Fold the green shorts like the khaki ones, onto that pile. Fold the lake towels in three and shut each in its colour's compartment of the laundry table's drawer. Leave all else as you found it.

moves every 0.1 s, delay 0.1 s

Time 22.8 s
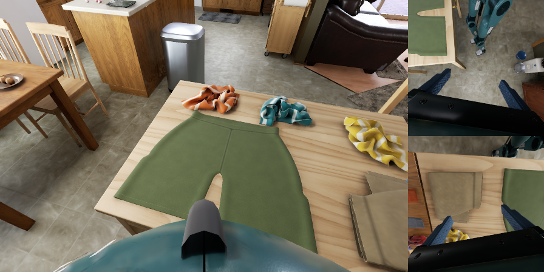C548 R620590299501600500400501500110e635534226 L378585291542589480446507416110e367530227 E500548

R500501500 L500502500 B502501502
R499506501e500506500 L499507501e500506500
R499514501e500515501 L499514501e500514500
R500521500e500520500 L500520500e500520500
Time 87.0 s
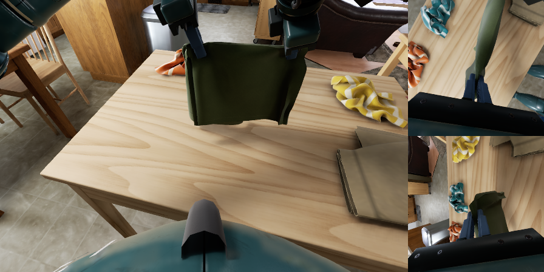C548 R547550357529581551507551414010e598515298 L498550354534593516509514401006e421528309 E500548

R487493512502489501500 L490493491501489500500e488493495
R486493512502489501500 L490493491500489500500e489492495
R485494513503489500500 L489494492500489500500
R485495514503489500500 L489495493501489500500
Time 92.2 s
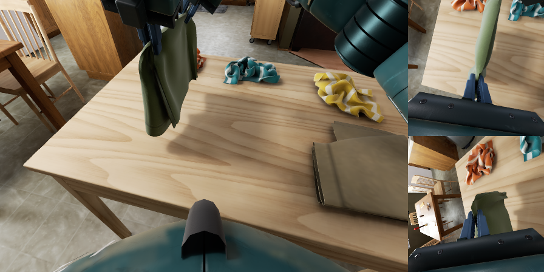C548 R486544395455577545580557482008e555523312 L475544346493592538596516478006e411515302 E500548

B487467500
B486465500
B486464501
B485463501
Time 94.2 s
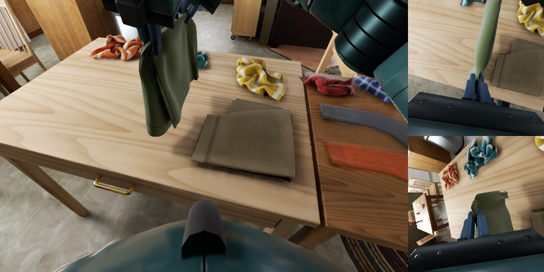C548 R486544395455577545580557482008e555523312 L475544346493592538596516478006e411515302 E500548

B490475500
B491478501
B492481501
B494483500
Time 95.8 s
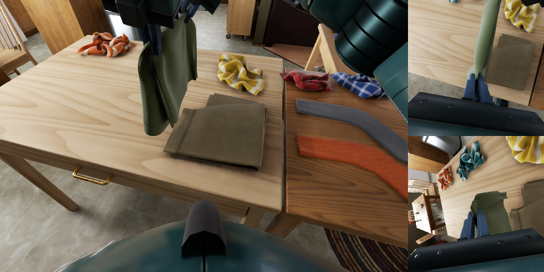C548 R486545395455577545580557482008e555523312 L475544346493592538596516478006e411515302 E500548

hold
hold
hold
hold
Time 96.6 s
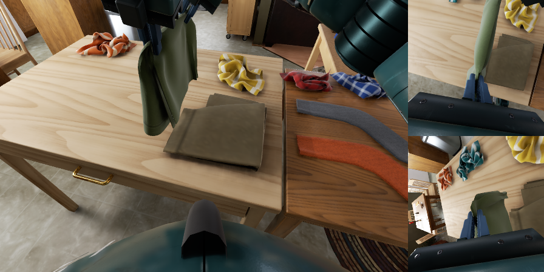C548 R486545395455577545580557482008e555523312 L475544346493592538596516478006e411515302 E500548

hold
hold
hold
hold
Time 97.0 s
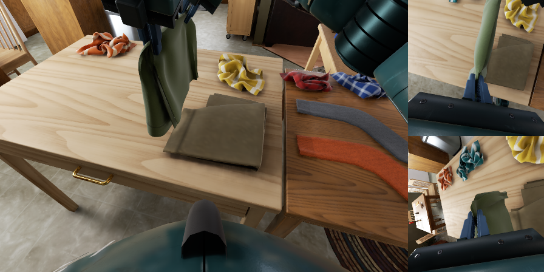C548 R486545395455577545580557482008e555523312 L475544346493592538596516478006e411515302 E500548

hold
hold
hold
hold
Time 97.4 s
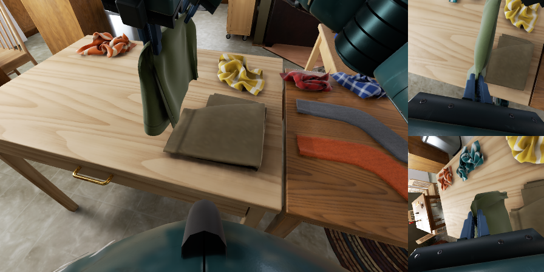C548 R486545395455577545580557482008e555523312 L475544346493592538596516478006e411515302 E500548

hold
hold
hold
R499502500 L500503499
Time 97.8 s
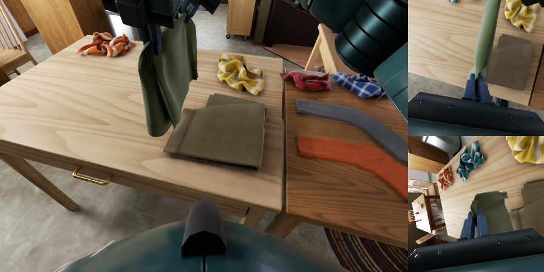C548 R486545395455577545580557482008e555523312 L475544346493592538596516478006e411515302 E500548

R499506499 L500506499
R499510499500499500500 L500511499500499500500
R499512499 L500514499
R498514499 L501515498500498500500
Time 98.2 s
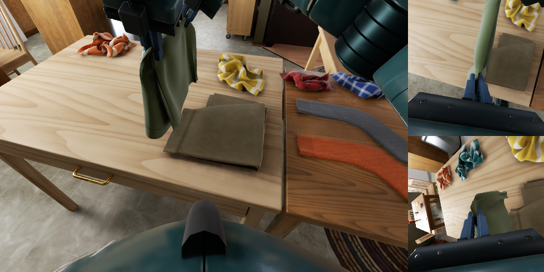C548 R485548394455577545580557482008e555524313 L475548346493592538596516479006e411516302 E500548

R500515499501499501500 L502515498
R503513499 L505514498500499501500
R507512498500499501500 L508512498
R510510497 L512509497500499501500
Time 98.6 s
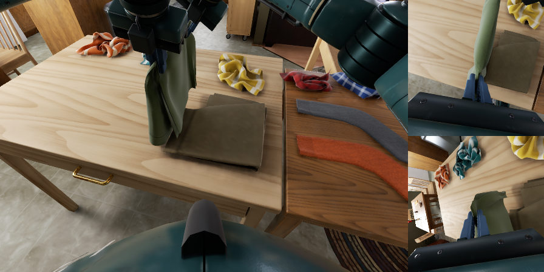C548 R486554394454576545580558483008e558528313 L477554345492592537597517480006e411519303 E500548

R514509497500499500500 L516509496500499501500
R518509496 L519508495500499502500
R519509496500499501500 L519508495
R518508496 L519508495500499501500
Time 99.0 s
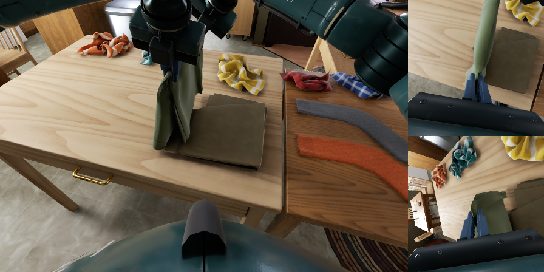C548 R493559392453576544579559484008e569532313 L485559344489592537596519481006e419520307 E500548

R516508496501499501500 L518509496501499501500
R515510496 L516510496501499502500
R515511497500499501500 L515511496500500502500e516500504
R514511497 L514511496500500503500e515498503
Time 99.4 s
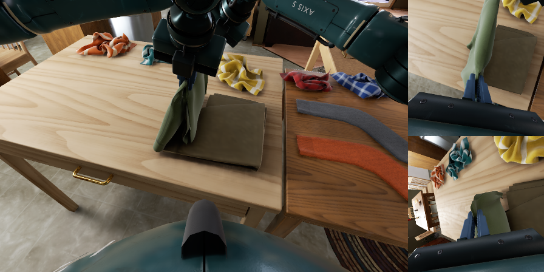C548 R499562391451575544579560485008e575534312 L491563342487592538596521482006e424521309 E500548

R513511497500500501500 L514511496
R513511497501500502500 L514511496501499502500
R514512497 L513511497501500503500
R514512497 L513512497500500503500
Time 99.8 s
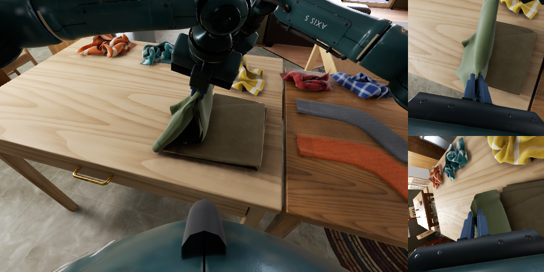C548 R505567389450574544577561485008e582538310 L497568341484591539595525482006e431521310 E500548

R513511497500500501500 L513512497500500502500
R513512497500500502500 L513512497501500502500
R513512497 L513512497501499503500
R513513497501500501500 L513513496501499503500
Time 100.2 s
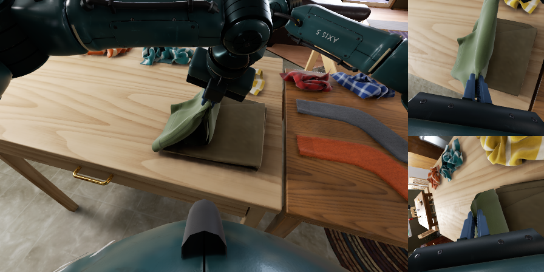C548 R511572388448573544576563485008e588542308 L503573340480590539594528482006e438523311 E500548

R513513497501500501500 L512513496501500502500
R512512497 L511512497500500502500
R510510498500500501500 L509510498500500502500
R507508499 L507508498
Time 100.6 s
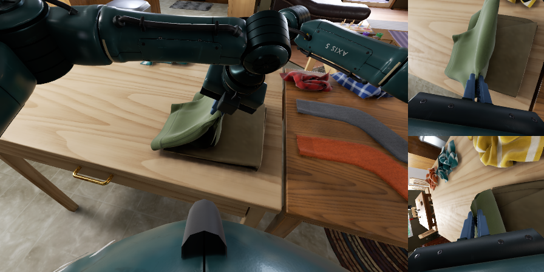C548 R516578387448572545576564485008e593545305 L508579339477589539593532483006e445526312 E500548

R505505499500500501500 L504505498500500501500
R502502499 L502502499
hold
R500500501 L500500500
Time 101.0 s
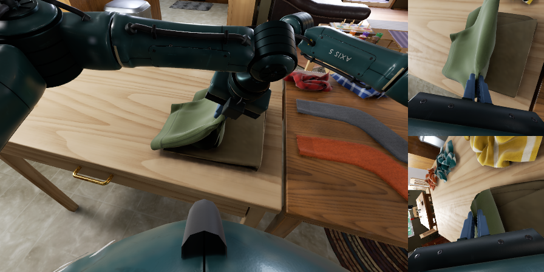C548 R518580387447572545575565485008e595547304 L509580338476589540593533482006e448527312 E500548

hold
R500500500
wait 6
R498500501 L498499500 B500498500
R495500501 L495499501 B499496500
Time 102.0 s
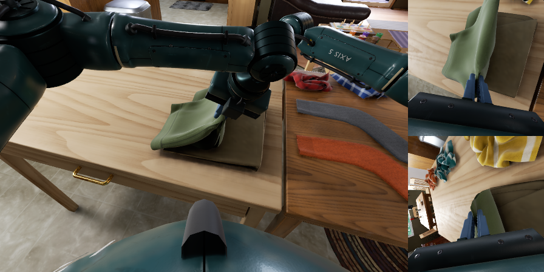C548 R518580387447572545575565485008e595547304 L509581338476589540593533482006e448527312 E500548

R493500502 L493500502 B498494500
R492499502 L492500502 B497492500
R490499503 L489500502 B497489500
R488500504 L488500503 B497487500
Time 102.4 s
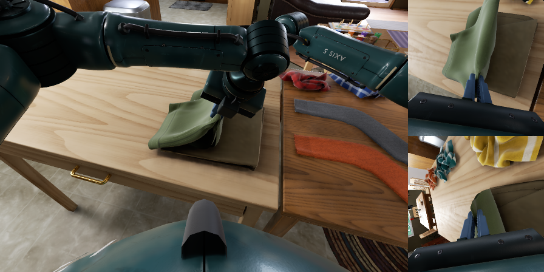C548 R515580387447572545575565485008e593547305 L507581339476589540593533482006e446527312 E500548

R487500504 L487500504 B497486500
R486500504 L486500503 B496486500
R485499504 L485499503 B496486500
R485499504 L485499504e488497499 B496485500
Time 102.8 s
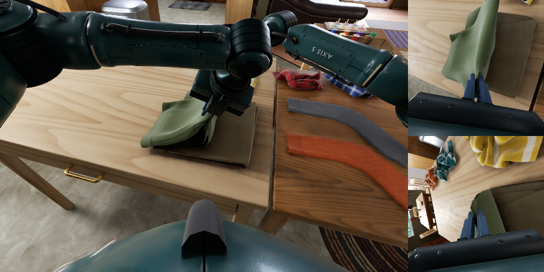C548 R510580389447572545575565485008e588546307 L501581341476589540593533482006e440527312 E500548

R486500504 L485500504e486495498 B496485500
R487501504 L486500503e487497498 B496486500
R487500503 L487499503 B496488500
R488499503 L488499503 B497489500
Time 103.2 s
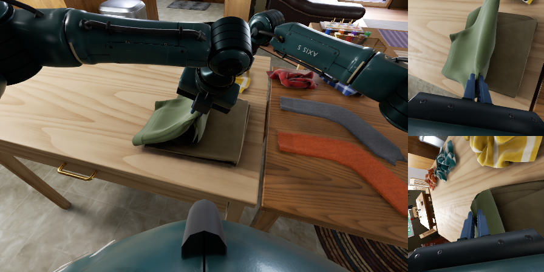C548 R503580391447572545575565485008e581546310 L494580342476589540593533482006e433526311 E500548

R490500503 L491500502 B497490500
R493500502 L493500502 B498492500
R495499501 L495500501 B499495500
R496499501 L496500500 B499497500
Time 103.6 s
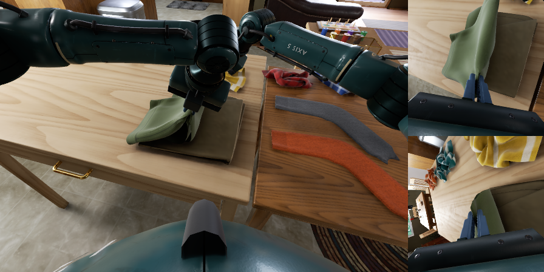C548 R499580392447572545575565485008e578546311 L491580343476589540593533482006e430526311 E500548

L498500500
hold
hold
hold
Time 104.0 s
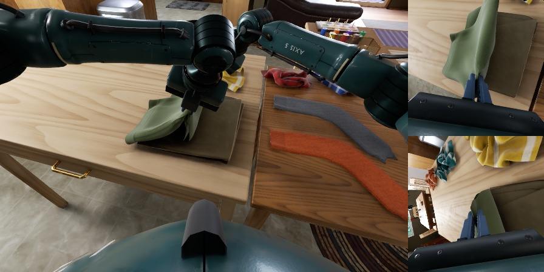C548 R498580392447572545575565485008e577546311 L490580343476589540593533482006e429526311 E500548

hold
R502501499 L502501499
R504504499 L504504499500500501500
R507507499 L506507499501500502500
R509509498500500501500 L508509498501500502500
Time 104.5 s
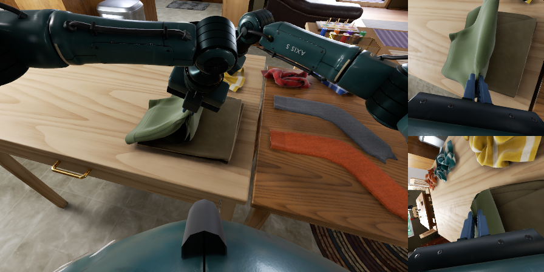C548 R499580392447572545575565485008e578546311 L491581343476589540593533482006e430526311 E500548

R510511498 L510510497501500502500
R512512498 L511511497501499503500
R512512497501500501500 L512512497500499503500
R513513497 L513512497500500503500
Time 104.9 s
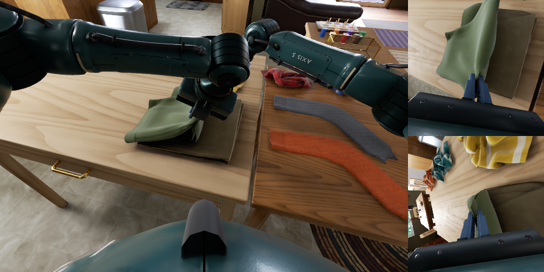C548 R504585391446571545574565485008e582549309 L494585342473587541591537483006e436528312 E500548

R513513497500499501500 L513512497501500503500
R512512498500499501500 L513511497501500503500
R512512497 L513511497501500503500
R513511497500500501500 L513512497501500503500
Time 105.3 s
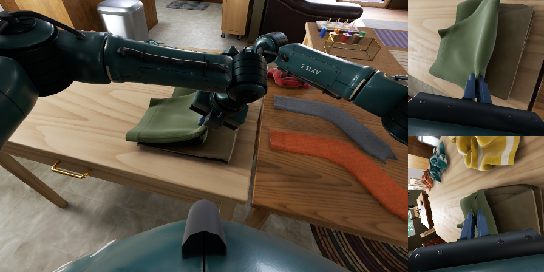C548 R509590390445570545573566486008e587552307 L500591341469586541590541483006e444531313 E500548

R513512497 L513512497
R513512497501500501500 L513511497501500502500
R513512497501500501500 L513511497501500503500
R514511497500500501500 L514511496
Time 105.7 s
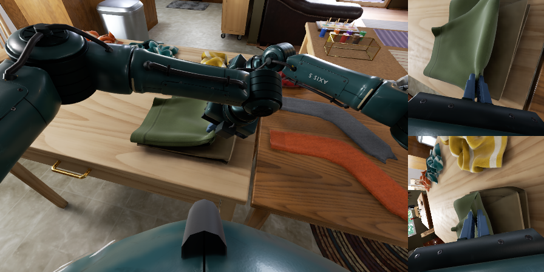C548 R515595389444570545573567486008e592555304 L506596340466584542588544484006e451535313 E500548

R514510497500500502500 L514511497500500502500
R514511497 L514511497500500502500
R513510498501500501500 L513510497501500502500e518504496
R511509498 L512508498
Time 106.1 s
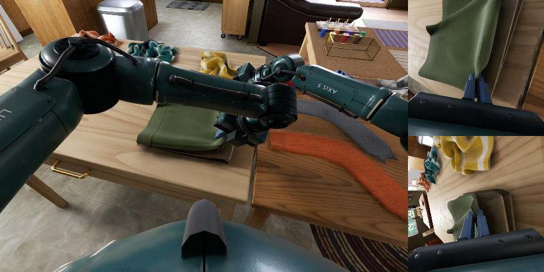C548 R521600387443568546571569486008e596558301 L511601339463583542587547484006e459538311 E500548

R509506499500500501500 L509506498500500501500
R506504499 L506505499
L503503499
L501501499500500500500
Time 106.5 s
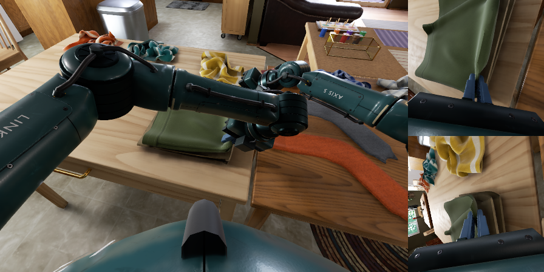C548 R524603387442567546570570486008e598560299 L515604339461582543586549484006e465539310 E500548

hold
hold
R500500501500500500507 L500501500500500500514
R499499501500500500516 L499500500500500500518
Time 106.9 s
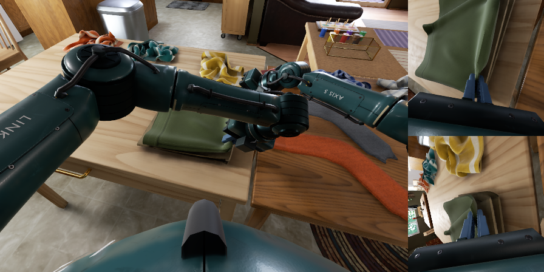C548 R524603387442568546570570486014e598560299 L515604339461581543585549484013e465539310 E500548

R498498501 L497498500
R496497501500500500509 L496496500500500500510
R496497501 L496496501
R497497500 L496497501
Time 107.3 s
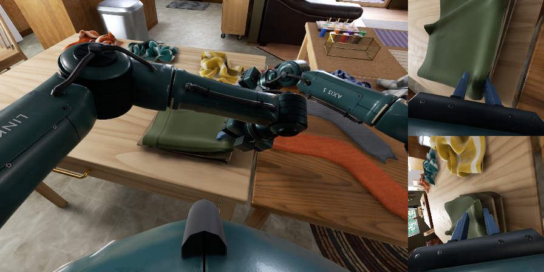C548 R523602387442567546570570486032e597560300 L514603338461581543585550484032e464539310 E500548

R497497500 L496498500
L497498500
R499499500
hold
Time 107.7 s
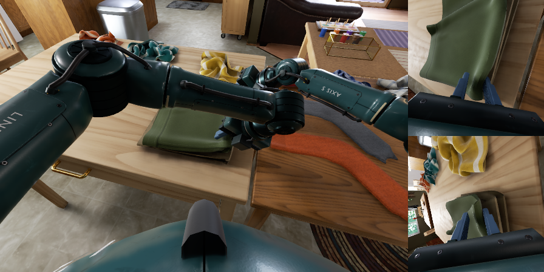C548 R522601387442568546570570486032e597559300 L513602339461581543585549484032e462538311 E500548

hold
R503500499 L504500499500500499500
R507500498 L508500498499500498500
R511499497 L512500497499500497500
R515499495 L515499497499500496500
